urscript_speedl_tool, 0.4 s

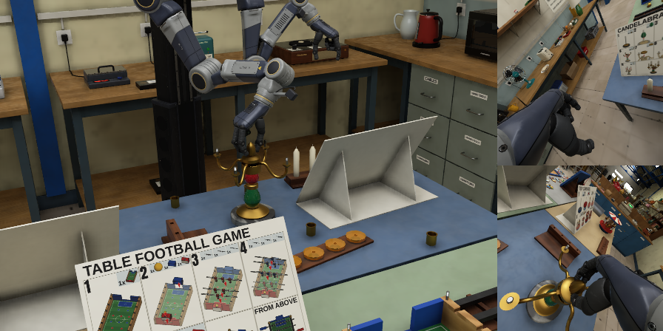R -11 585 1506, 0 100 0, -86 0 -51, 23, tips 15 27 124, 24 66 125, 6 64 124, -10 43 56, -22 42 51. L 283 444 2091, 0 100 0, -96 0 29, 43, tips 15 -7 124, 15 -87 126, 6 -44 74, -10 -40 66, -21 -39 60. Base. Camera 811, -1 39 92, 100 3 0

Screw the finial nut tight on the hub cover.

speedl(in_tool([0.002, 0.002, 0.000, 0.00, 0.00, -1.49]), a=5) # right
rq_move(185) # right
set_thumb([0.002, -0.007, 0.000]) # right
set_index([0.000, 0.000, 0.000]) # right
set_middle([0.000, 0.007, 0.000]) # right
set_ring([0.000, 0.000, 0.000]) # right
set_little([0.000, 0.000, 0.000]) # right
speedl(in_tool([0.000, 0.000, 0.000, 0.00, 0.00, 0.00]), a=5) # left
rq_move(141) # left
set_thumb([0.000, 0.000, 0.000]) # left
set_index([0.000, 0.000, 0.000]) # left
set_middle([0.000, 0.000, 0.000]) # left
set_ring([0.000, 0.000, 0.000]) # left
set_little([0.000, 0.000, 0.000]) # left
set_base([0.000, 0.000, 0.000])
